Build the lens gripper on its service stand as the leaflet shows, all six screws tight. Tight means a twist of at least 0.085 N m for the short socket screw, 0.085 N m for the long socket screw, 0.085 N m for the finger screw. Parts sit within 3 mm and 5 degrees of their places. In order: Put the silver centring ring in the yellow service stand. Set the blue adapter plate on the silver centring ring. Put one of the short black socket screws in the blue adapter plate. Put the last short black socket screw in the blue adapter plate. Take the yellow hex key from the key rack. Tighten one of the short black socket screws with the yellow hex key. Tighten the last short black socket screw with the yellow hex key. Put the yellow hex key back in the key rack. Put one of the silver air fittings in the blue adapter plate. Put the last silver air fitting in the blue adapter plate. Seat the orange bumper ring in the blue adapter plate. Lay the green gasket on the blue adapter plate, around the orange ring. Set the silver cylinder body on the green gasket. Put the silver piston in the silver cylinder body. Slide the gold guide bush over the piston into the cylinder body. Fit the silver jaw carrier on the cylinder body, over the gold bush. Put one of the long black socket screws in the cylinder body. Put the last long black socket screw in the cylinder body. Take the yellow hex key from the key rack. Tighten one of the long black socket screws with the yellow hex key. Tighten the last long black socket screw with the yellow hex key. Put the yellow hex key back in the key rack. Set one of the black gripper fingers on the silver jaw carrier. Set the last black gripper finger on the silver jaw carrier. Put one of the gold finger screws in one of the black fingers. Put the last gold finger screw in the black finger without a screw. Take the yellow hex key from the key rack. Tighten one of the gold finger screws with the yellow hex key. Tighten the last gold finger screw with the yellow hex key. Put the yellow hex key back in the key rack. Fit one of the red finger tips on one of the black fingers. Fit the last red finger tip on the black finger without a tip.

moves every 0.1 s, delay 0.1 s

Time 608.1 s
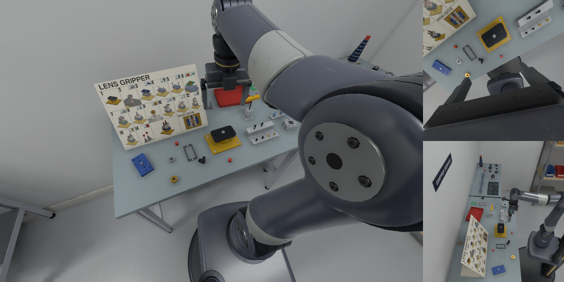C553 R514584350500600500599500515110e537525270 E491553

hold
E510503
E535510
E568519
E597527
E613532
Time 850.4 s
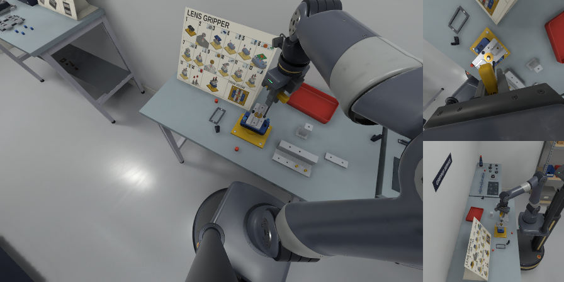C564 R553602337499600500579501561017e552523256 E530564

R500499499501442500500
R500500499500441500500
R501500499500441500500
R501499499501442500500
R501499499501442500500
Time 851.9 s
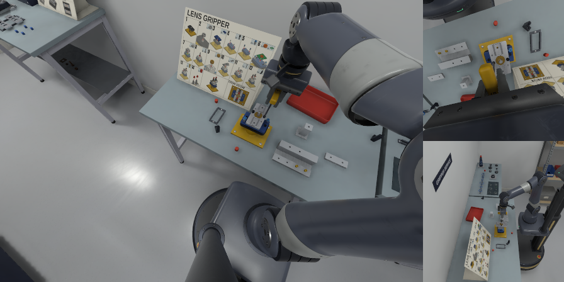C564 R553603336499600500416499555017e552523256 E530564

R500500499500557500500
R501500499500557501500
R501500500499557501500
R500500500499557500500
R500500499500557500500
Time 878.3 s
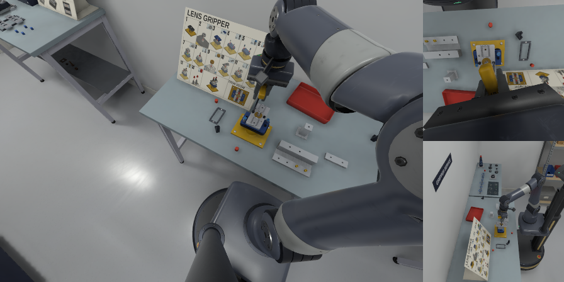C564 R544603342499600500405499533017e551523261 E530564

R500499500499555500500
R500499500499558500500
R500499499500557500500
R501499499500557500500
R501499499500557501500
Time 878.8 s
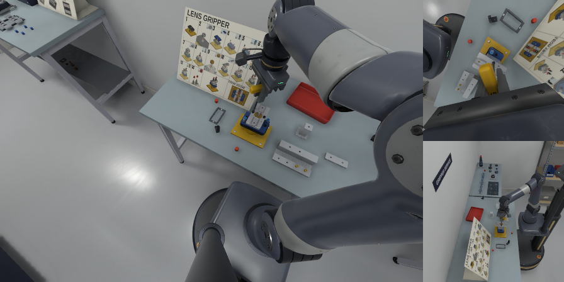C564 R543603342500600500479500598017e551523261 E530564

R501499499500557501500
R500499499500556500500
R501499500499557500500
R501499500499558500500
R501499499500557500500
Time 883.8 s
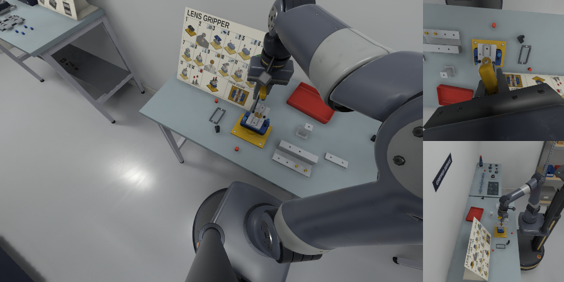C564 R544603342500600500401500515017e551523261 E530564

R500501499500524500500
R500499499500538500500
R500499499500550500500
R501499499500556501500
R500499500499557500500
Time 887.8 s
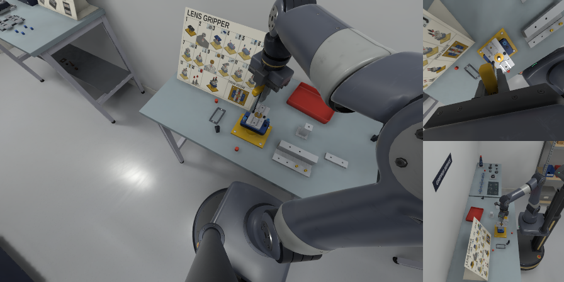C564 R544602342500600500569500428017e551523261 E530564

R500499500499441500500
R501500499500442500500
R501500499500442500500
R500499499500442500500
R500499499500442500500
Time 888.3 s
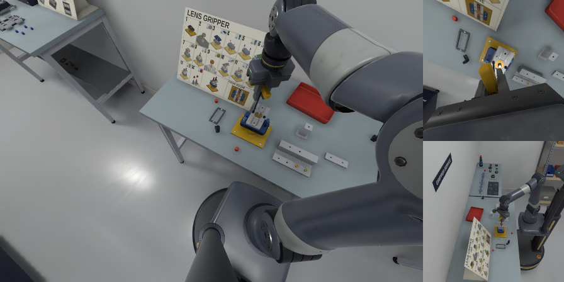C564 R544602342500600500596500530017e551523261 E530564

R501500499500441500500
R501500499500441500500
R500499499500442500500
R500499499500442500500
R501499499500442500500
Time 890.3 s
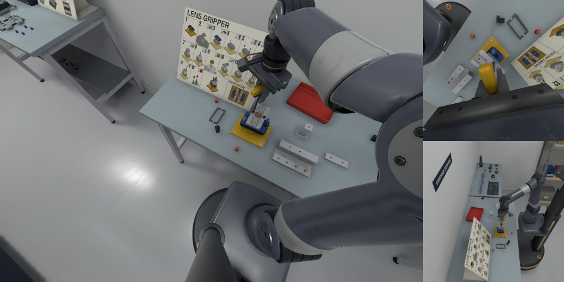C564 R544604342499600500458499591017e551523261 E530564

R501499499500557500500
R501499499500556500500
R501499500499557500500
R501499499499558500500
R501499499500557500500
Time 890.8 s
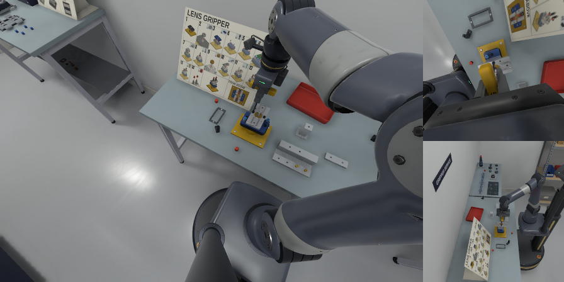C564 R544604342499600500560501580017e551524261 E530564

R501499499500557500500
R501499499500557500500
R501499498500558500500
R501499498500557500500
R501499499499556500500
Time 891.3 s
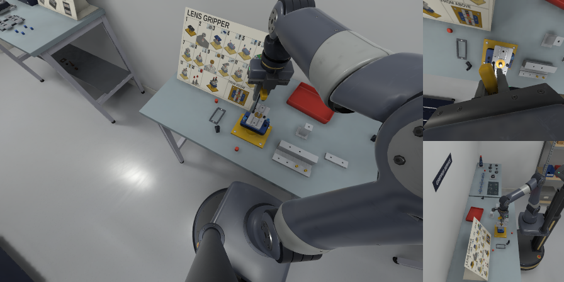C564 R544604342499600501599501484017e551523261 E530564

R501499499499557500500
R501499499499557500500
R501499498500558500500
R501499498500557500500
R501499498500557500500
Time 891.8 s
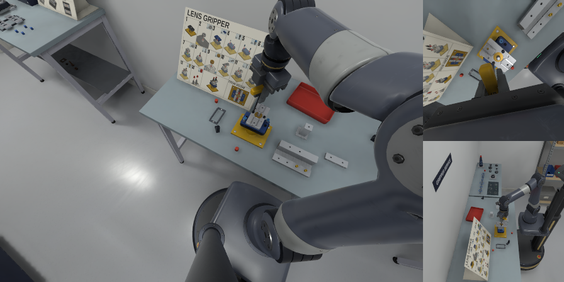C564 R544604342499600500533500405017e551523261 E530564

R501499499499557500500
R501499499499557500500
R500499499499554499500
R500499499500533499500
R501499499500511500500
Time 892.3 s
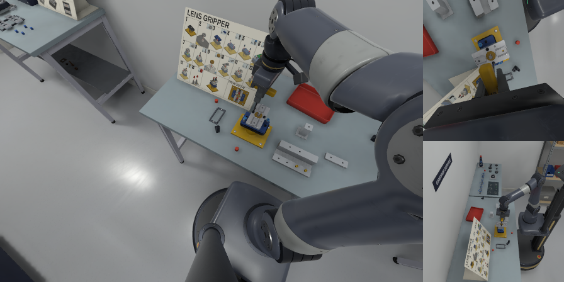C564 R544604342500600500433499426017e551524261 E530564

hold
hold
R501497499500492500500
R501494499500481500500
R501495499500465500500
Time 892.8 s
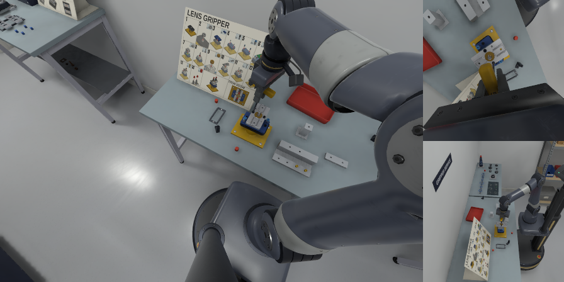C564 R544604342499600500430499429017e551523261 E530564

R500498499500450500500
R500500499500444500500
R500500500500442500500
R501499500500442500500
R501499499500441500500
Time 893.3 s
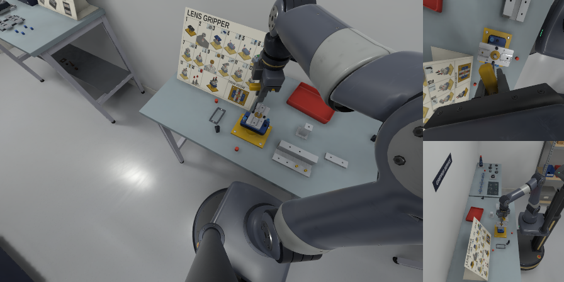C564 R544603342500600500511500401017e551523261 E530564

R500499499500442500500
R500500499500443500500
R501500499500442501500
R501499499500442501500
R500499500500442500500
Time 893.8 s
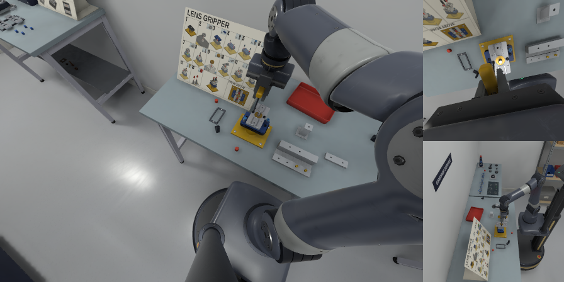C564 R544603342500600500594500465017e551523261 E530564

R500500500500441500500
R501500499500441500500
R501499499500442500500
R501499498501442500500
R500500499500441500500
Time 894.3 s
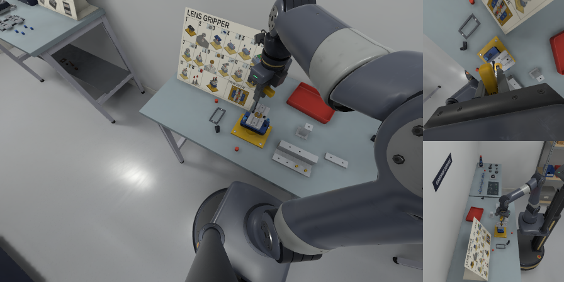C564 R544603342500600500574501567017e551524261 E530564

R500499499500442500500
R500499500500441500500
R501499499500442500500
R501500499500442500500
R501500499500442501500
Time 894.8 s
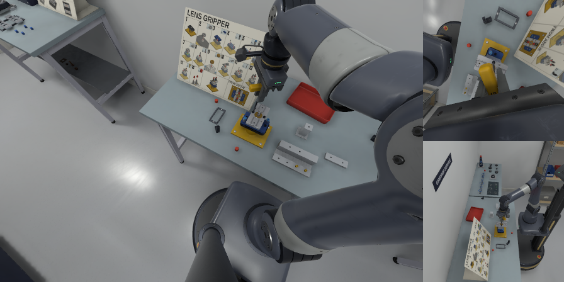C564 R543603342500600499473500596017e551523261 E530564

R501500499500442501500
R501499498501442500500
R501500499501446500500
R500501500500468500500
R500503500500494500500
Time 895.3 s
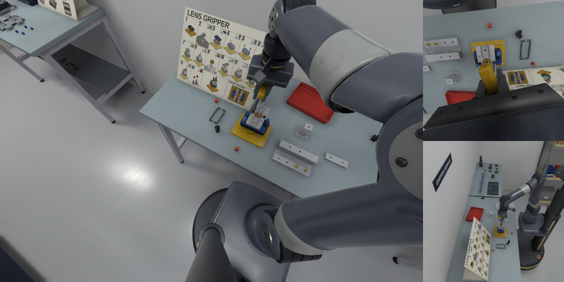C564 R544603342500600500403500522017e551523261 E530564

R501502499500513500500
R501500499500524500500
R501500499500538500500
R501500499500550500500
R501500499500556500500
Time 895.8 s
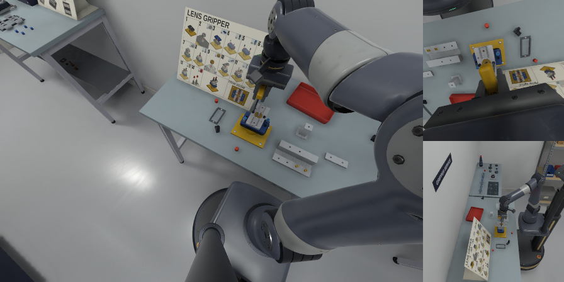C564 R544604342500600500412500548017e551523261 E530564

R501500499499557500500
R501500499499557500500
R501500498500557500500
R500500499500557499500
R501500499499557500500
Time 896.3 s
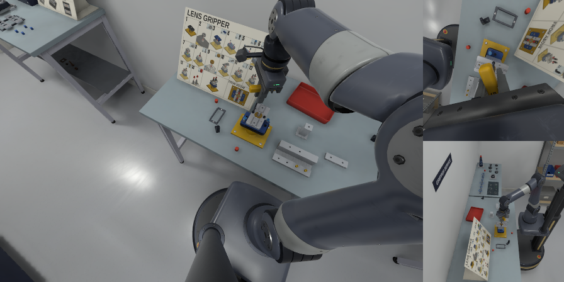C564 R544604342499600500500500600017e551523261 E530564

R501499499499557500500
R501499499500557500500
R501500499499557500500
R501500500499557500500
R501499499500557500500
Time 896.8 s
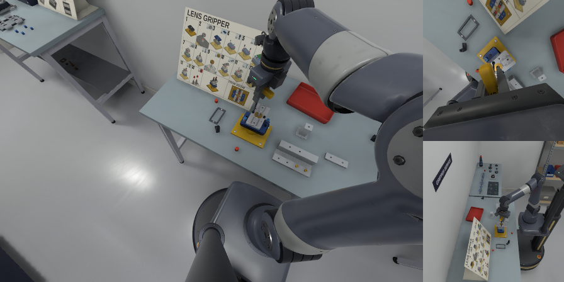C564 R544604342500600500588500547017e551523261 E530564

R501499499500557500500
R501499499500557500500
R501499498500557500500
R501499498500558500500
R501499498500557500500
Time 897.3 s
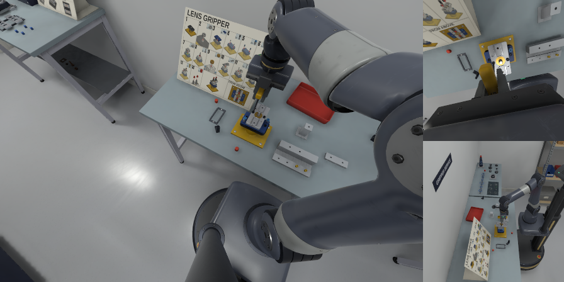C564 R544604342500600500583500444017e551523261 E530564

R501499499499557500500
R501499499499557500500
R501499499499557500500
R500499499500557499500
R500499498500557499500
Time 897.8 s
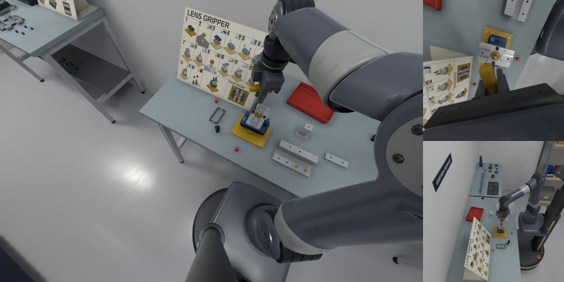C564 R544604342499600500490500400017e551524261 E530564

R501499499500553500500
R501499499500534500500
hold
hold
R501499499500500500500
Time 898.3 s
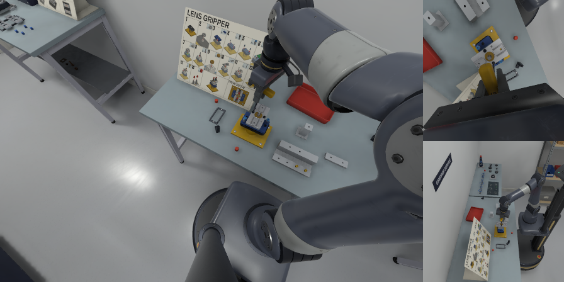C564 R544604342500600500426500432017e551524261 E530564

R501499499500499500500
R501497499500492500500
R501495499500482500500
R501495499500466500500
R501498499500451500500
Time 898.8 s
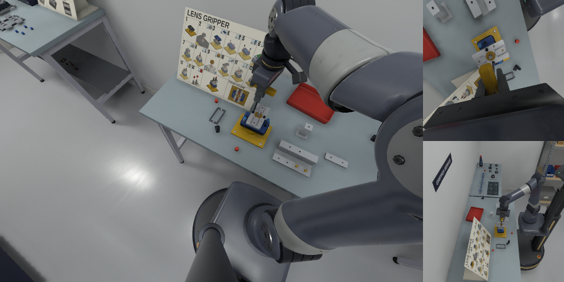C564 R544603342500600500441500419017e551523261 E530564

R500499499500443500500
R500500499500442500500
R501500499500441501500
R501500499500442501500
R501499500500442500500
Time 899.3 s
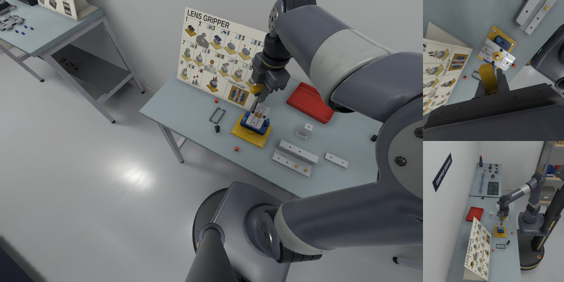C564 R544603342499600500543500410017e551523261 E530564

R501499500500442500500
R500500499500442500500
R500500499500442500500
R500499500500442500500
R501499500500442500500
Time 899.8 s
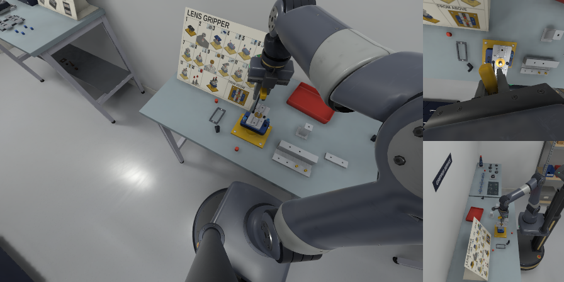C564 R544603342500600500600500497017e551523261 E530564

R501499499500441500500
R500500499500441500500
R500500499500442500500
R500499499500442500500
R500499499500442500500
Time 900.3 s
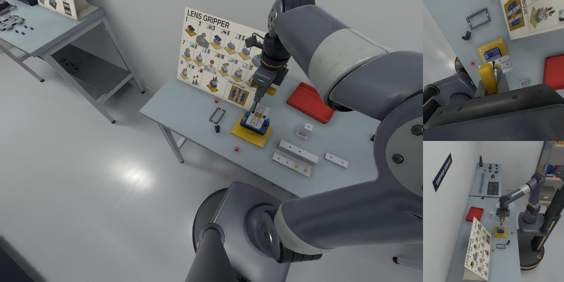C564 R543603342500600499548501588017e551524261 E530564

R501499499500442501500
R502500499500442501500
R501500498501442500500
R501499498501442500500
R500499499500442500500
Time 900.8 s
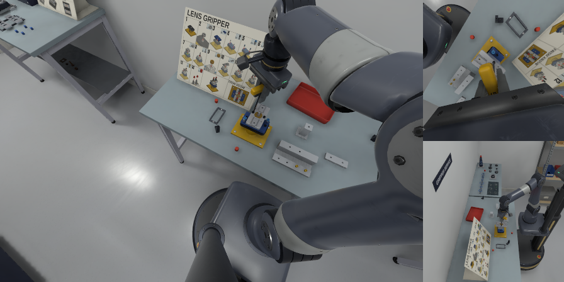C564 R544603342500600500443500583017e551523261 E530564

R501500500500441500500
R501500500500446500500
R500499499500467500500
R500499499500488500500
hold
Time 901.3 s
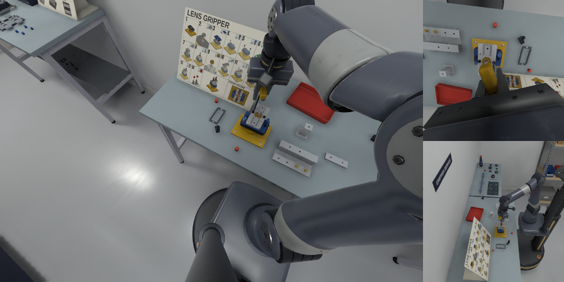C564 R543603342500600499401500512017e551523261 E530564

hold
R501501500500503501500
R501503500500507501500
R501503499500514500500
R501501499500523500500
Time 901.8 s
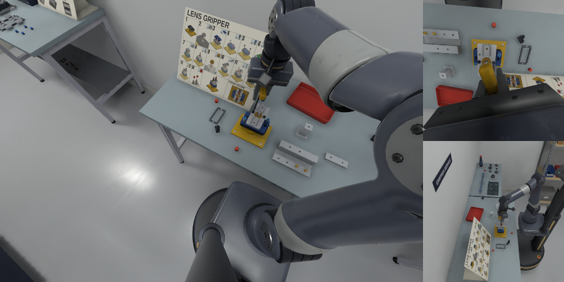C564 R544604342499600499402499519017e551524261 E530564

R501499499500537500500
R501499499500549500500
R500499499500554499500
R500499499500556499500
R501499499499556500500
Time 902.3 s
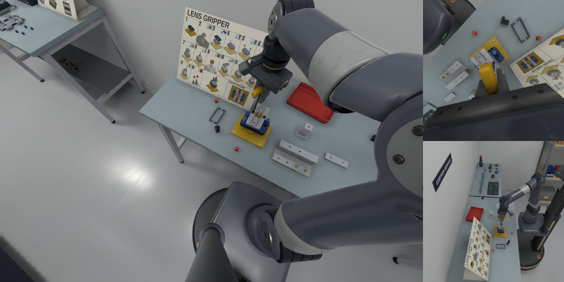C564 R543604342500600500447500585017e551523261 E530564

R501499499500555500500
R501499499500555500500
R501499499500555500500
R501499500499555500500
R501499499499556500500
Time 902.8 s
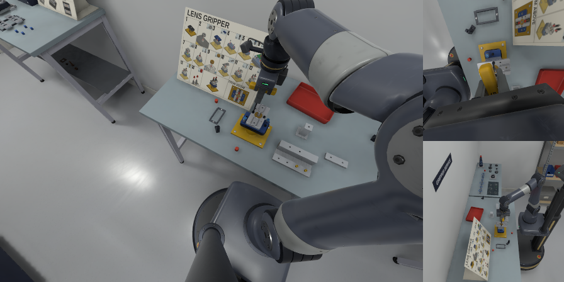C564 R544604342499600500546500589017e551523261 E530564

R501499499500556500500
R501499499500556500500
R501499499500555500500
R501499499500555500500
R501499498500555500500
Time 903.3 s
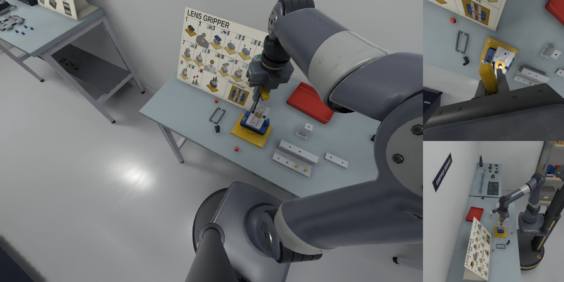C564 R544604342499600500600501504017e551524261 E530564

R501499498500556500500
R501499499499556500500
R501499499499554500500
R501499499499546500500
R501499499500536500500
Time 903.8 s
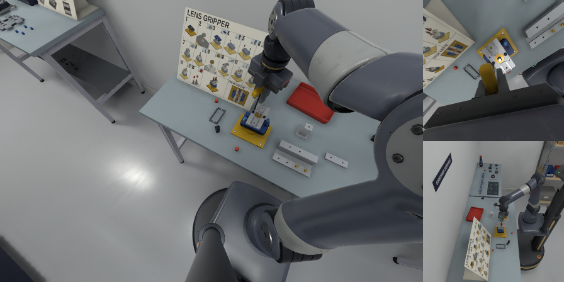C564 R544604342499600500555500417017e551524261 E530564

R501499499500532500500
R500499499500531499500
R500499499500531499500
R501499499500531500500
R501499499500531500500
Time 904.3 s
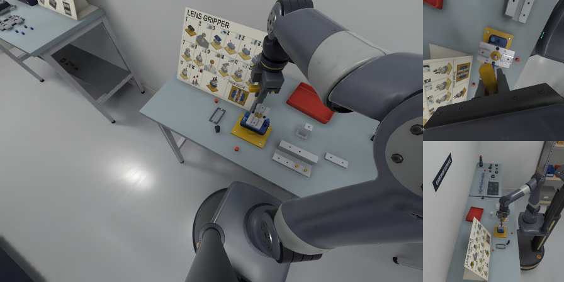C564 R544604342500600500498500400017e551524261 E530564

R501499499500530500500
R501499499500523500500
R501499499500515500500
R501499499500512500500
R501499499500496500500
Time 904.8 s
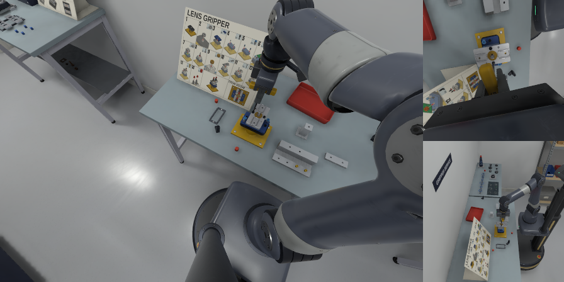C564 R544604342500600500458500409017e551524261 E530564

hold
hold
hold
hold
R501490499
R502479499500497500500
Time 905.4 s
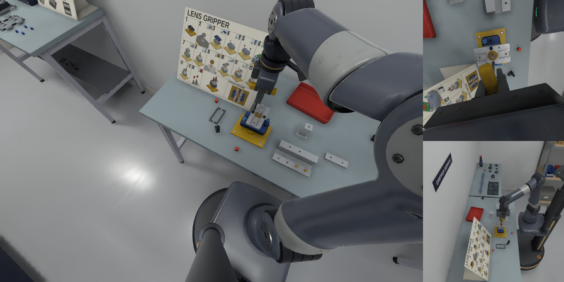C564 R544604342500600500463499407017e551524261 E530564

R509471499500480500500
R517471498500462500500
R528480496500453500500
R536492496499450499500
R540502496499449499500
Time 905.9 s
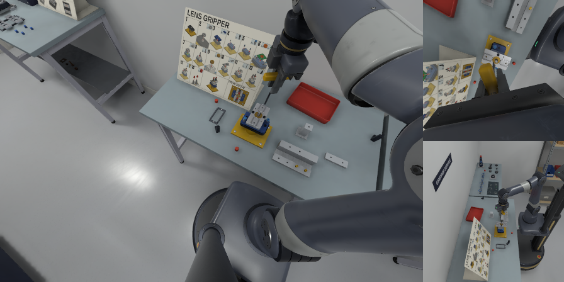C564 R553591341500600500519500402017e552523258 E530564

R540509495500448499500
R541512495500448500500
R540513496500448500500
R539513496500448499500
R539513495500448499500
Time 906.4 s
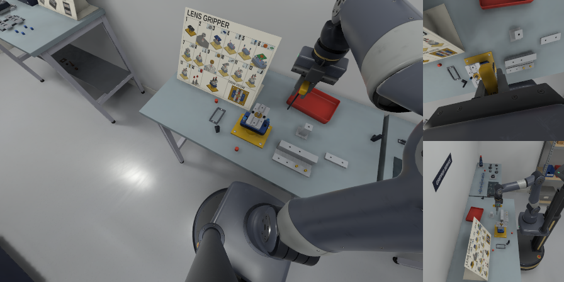C564 R574597339500600500592500461017e555523259 E530564

R539514495500449500500
R539515496500448500500
R538515496500448499500
R536517496500449499500
R531521496500454500500
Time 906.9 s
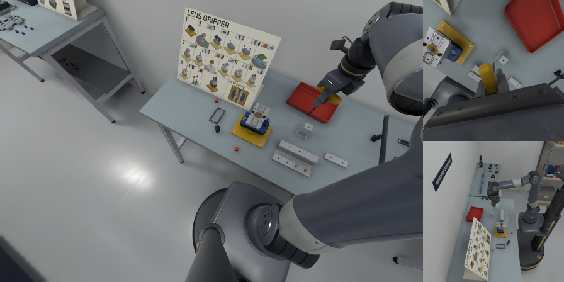C564 R595605337500600500584500554017e560524263 E530564

R526524496500460500500
R514520498500476499500
R504513499
R499507499
R499504499
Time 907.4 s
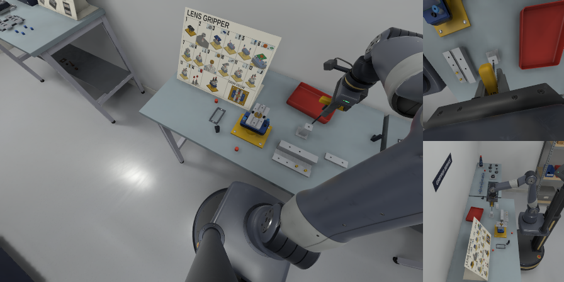C564 R604615336500600500551500586017e565526268 E530564

hold
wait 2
R500500500
R500503500
R500505499
R500505499
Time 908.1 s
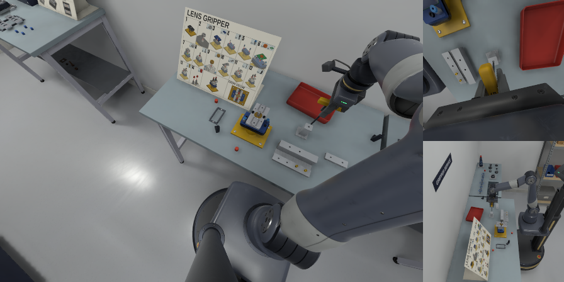C564 R604617337500600500551500586017e566526269 E530564

R500505499
R500505499
R500505499
R500505499
R500505499
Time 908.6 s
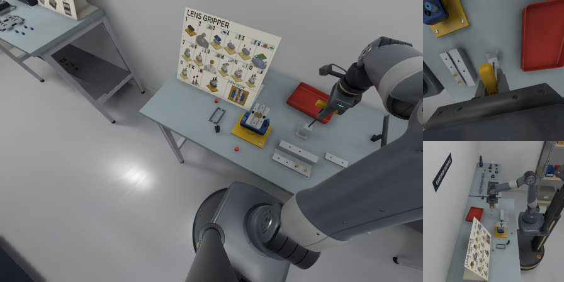C564 R604620336500600500551500586017e566527270 E530564

R500505499
R500504500
hold
hold
R501499498501499501500
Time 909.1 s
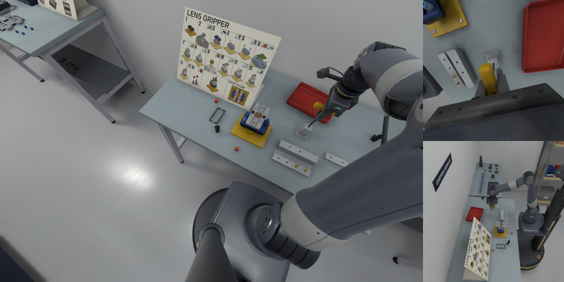C564 R604623336500600500551500586017e567527271 E530564

hold
hold
hold
R500507500
R500516499
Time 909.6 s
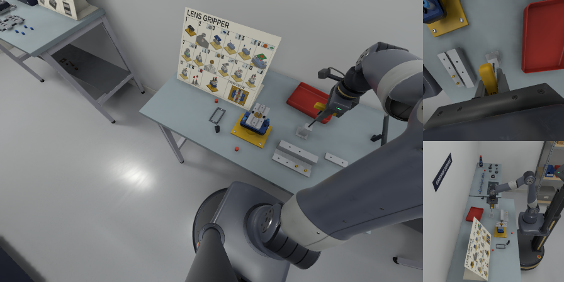C564 R604623336500600501550500586017e567527270 E530564

R500522499
R500521499
R500516499
R500509499
R500504499
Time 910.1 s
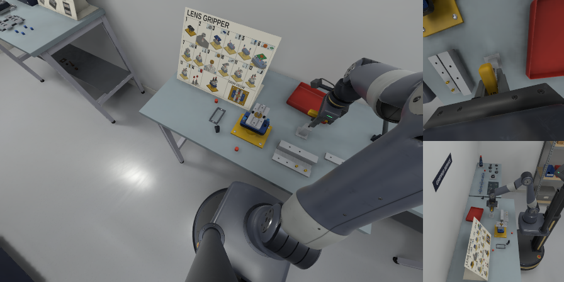C564 R604633336499600500550500586017e569529274 E530564

hold
hold
hold
R500499500500500500513
hold
hold
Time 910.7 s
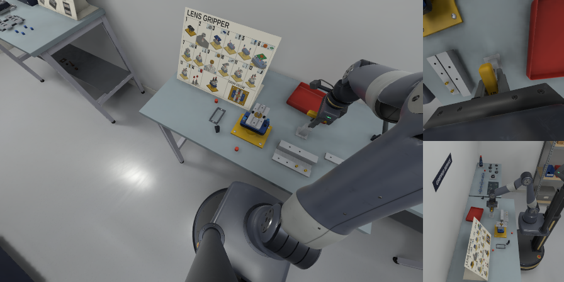C564 R604634336500600501550500586022e569529275 E530564

hold
R500494499
R500483499
R500470499
R500461499
